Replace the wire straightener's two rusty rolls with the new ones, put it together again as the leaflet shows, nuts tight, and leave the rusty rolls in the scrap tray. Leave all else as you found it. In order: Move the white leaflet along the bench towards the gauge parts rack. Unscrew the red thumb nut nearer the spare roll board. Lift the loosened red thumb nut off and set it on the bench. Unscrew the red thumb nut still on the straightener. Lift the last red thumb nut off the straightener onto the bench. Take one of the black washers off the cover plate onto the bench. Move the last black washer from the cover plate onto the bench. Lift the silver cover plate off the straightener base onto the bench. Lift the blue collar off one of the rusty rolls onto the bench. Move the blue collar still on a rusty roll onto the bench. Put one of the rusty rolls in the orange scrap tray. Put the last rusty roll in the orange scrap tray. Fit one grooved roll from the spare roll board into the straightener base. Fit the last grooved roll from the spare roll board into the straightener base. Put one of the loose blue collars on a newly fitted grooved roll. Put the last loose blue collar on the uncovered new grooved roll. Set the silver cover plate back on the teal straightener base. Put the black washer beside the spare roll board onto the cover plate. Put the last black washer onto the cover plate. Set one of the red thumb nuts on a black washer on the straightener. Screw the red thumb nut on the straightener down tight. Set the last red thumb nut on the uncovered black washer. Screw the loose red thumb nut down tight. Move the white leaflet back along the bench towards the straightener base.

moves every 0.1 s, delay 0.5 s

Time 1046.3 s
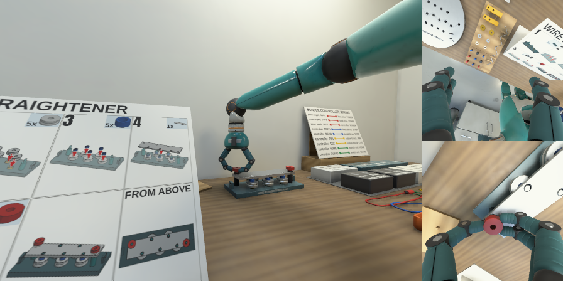C502 R522539382500600500593500464021t500480629i512519631m488517630e577463333 L384461254499600499575501566126t500575645i512426647m488426647e399436189 E459502

R500500500499439500500m500502500
R500500500499439500500
R500501500500440500500e501501500
R501500500500440500500m500501500
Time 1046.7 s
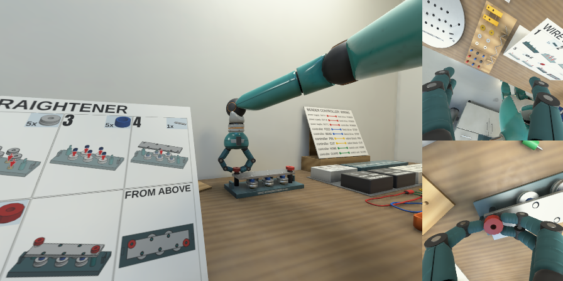C502 R522539382500600500593500536028t500477629i512522631m488520630e577463333 L384461254499600499575501566126t500575645i512426647m488426647e398436190 E459502

R501499500500440500500
R501501500499440499500
R500500501499439499500e500501500
R499500500499439500500
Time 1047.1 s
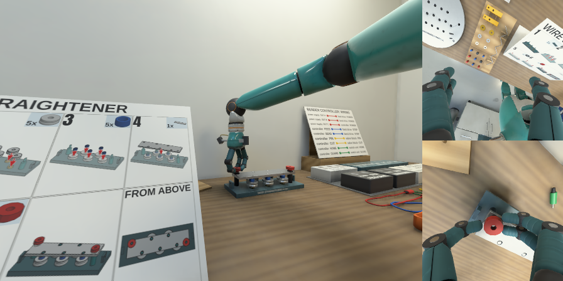C502 R522539382500600500540500592030t500475629i512522631m488522630e578465333 L384461254499600499575501566126t500575645i512426647m488426647e398436189 E459502

R499499500499440500500
R501500500500440500500
R501501500500440500500e501501500
R500500500499440500500
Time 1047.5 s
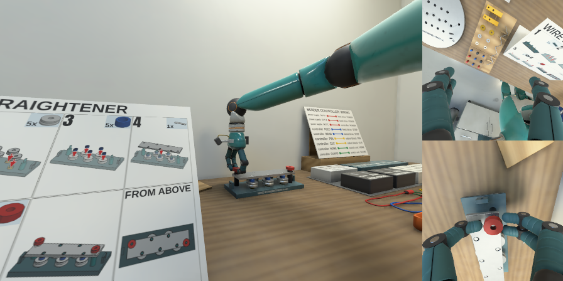C502 R523539382501600500454500589030t500475629i512522631m488523630e578466333 L384461254499600499575501566126t500575645i512426647m488426647e398436189 E459502

R499499501499439500500
R500501500499439500500e500501500
R500500500500440500500
R500500500500440500500
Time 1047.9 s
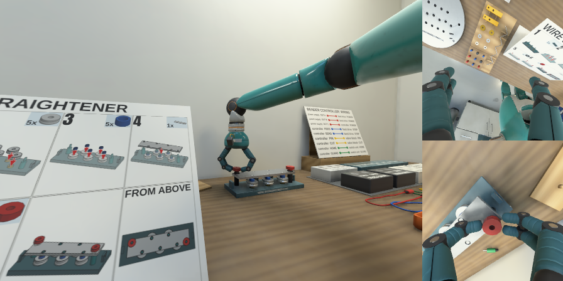C502 R523539382500600501400500508030t500475629i512522631m488523630e579467333 L384461254499600499575501566126t500575645i512426647m488426647e398436189 E459502

R500500500500440500500
R500500501499439500500e498501501
R500500500499439499500
R499500500500440500500
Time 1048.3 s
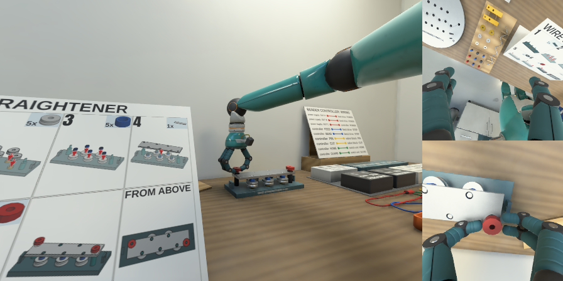C502 R523539382499600500424499435030t500475629i512522631m488523630e579467333 L384461254499600499575501566126t500575645i512426647m488426647e398436189 E459502

R499500500500444500500
R500500500500464500500
hold
R500500500500498500500
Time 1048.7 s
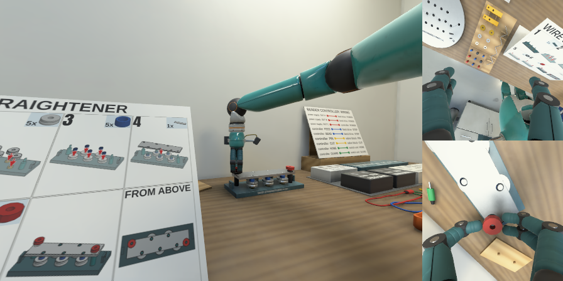C502 R523539382500600499515499401030t500475629i512522631m488523630e578468334 L384461254499600499575501566126t500575645i512426647m488426647e398436190 E459502

hold
hold
R500500500500501500500t500506500i500495500m500495500
R500500500500503500500
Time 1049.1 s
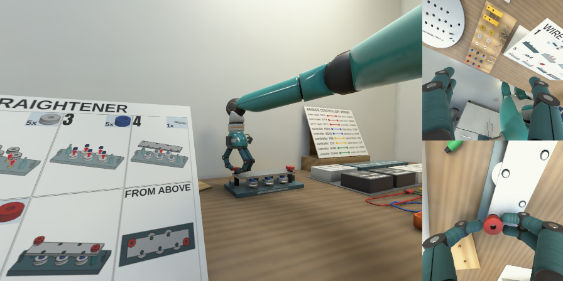C502 R522538382500600499564500423030t500475629i512522631m488523630e579469334 L384460254499600499575501566126t500575645i512426647m488426647e398436189 E459502

R500500500500505500500i500495500m500495500
R500500500500509500500t500499499i500499499m500500499e500497499
R500500500500522500500t500501498i500497498m500499499
R500500500500538500500t500504497i500495497m500497498
R500501499500550500500t500506497m500496498
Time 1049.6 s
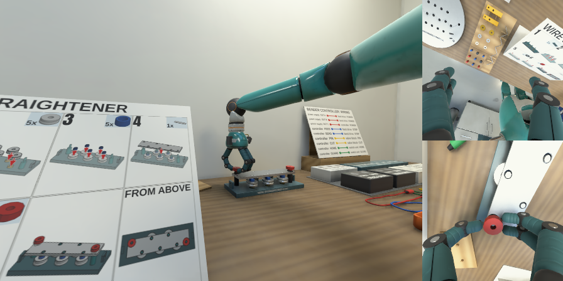C502 R522539382500600499563499422025t500478630i512520631m488521630e579469334 L384461254499600499575501566126t500575645i512426647m488426647e398436189 E459502

R500500499501557500500t500507498i500494498m500495499e501496499
R500500500501560500500t500506498m500497499
R500500499501560500500t500506498m500496499
R499500499501560500500t500507497i500494498e499497500
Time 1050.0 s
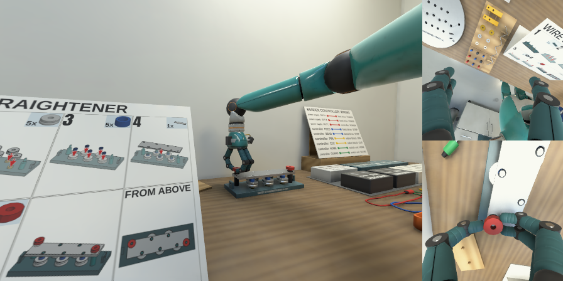C502 R523539382500600499542499409023t500479629i512519631m488519630e578469334 L384461254499600499575501566126t500575645i512426647m488426647e398436189 E459502

R499500500500560500500
R499500500500561501500
R499500499501561500500e500496499
R499500499501560500500
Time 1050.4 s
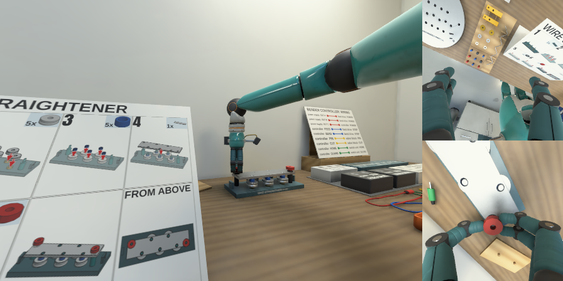C502 R523539382499600500460500408021t500480629i512518630m488517629e579468334 L384461254499600499575501566126t500575645i512426647m488426647e398436189 E459502

R499500500501560500500
R499500500500561500500
R499500500500561500500e498498500
R499500500501560500500
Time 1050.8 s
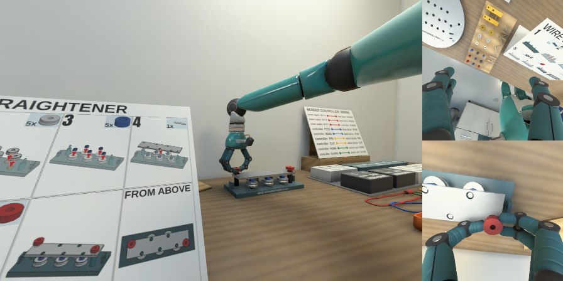C502 R523539382499600500401500485020t500480629i512518630m488517629e579467333 L384461254499600499575501566126t500575645i512426647m488426647e398436189 E459502

R499500500501560500500
R499500500501561500500e499496499
R499500500501561500500
R499500500501560500500
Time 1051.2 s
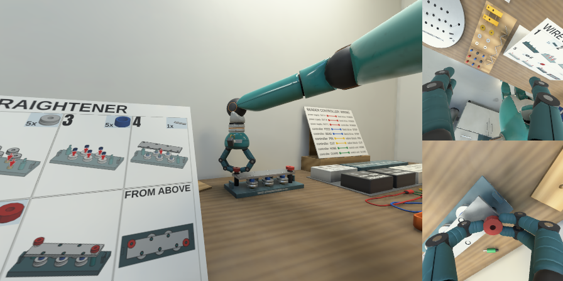C502 R523539382500600500420500559020t500480629i512518630m488517630e578466333 L384461254499600499575501566126t500575645i512426647m488426647e398436189 E459502

R500500500501560500500e498497500
R500500500500561500500
R500500500500561500500
R500501500501560500500e498497500
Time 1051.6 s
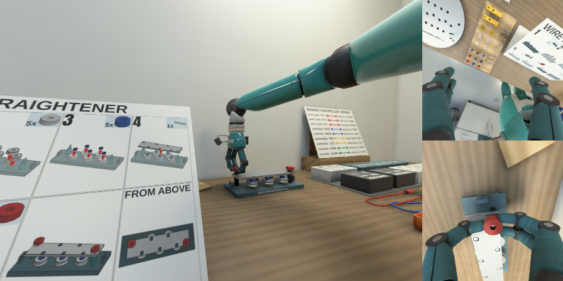C502 R523539382501600500507499600020t500480629i512518631m488517630e578465333 L384461254499600499575501566126t500575645i512426647m488426647e398436189 E459502

R500500500501560500500
R500500500501561500500
R500501500500557500500
R500500500500535500500
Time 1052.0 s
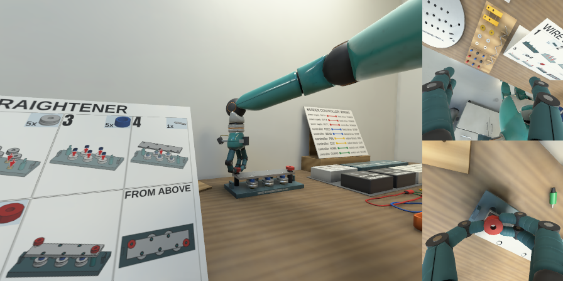C502 R523539382501600500576500565020t500480629i512518631m488517630e577465333 L384461254499600499575501566126t500575645i512426647m488426647e399436189 E459502

R500500500500513500500
Rt500505498
Rt500504499i500495498m500497499
hold
